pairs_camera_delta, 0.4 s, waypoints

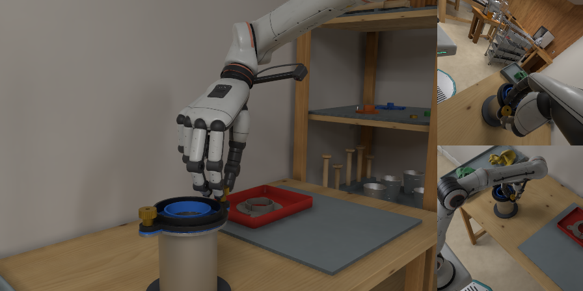R 4 69 792, -4 99 16, -53 12 -84, 31, tips 21 40 177, 34 92 178, 9 93 178, -14 57 94, -31 55 84. Base. Camera 404, 0 -98 -18

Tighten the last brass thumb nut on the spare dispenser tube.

position x=+0 y=+2 z=+0 rotation rx=-0.7 ry=-11.7 rz=-3.3 grip=-26 thumb thumb_x=+0 thumb_y=+4 thumb_z=-1 index index_x=+0 index_y=-10 index_z=+0 middle middle_x=+0 middle_y=-11 middle_z=+0 ring ring_x=+0 ring_y=+0 ring_z=+0 little little_x=+0 little_y=+0 little_z=+0 | base forward=+0 left=+0 turn_left=+0.0
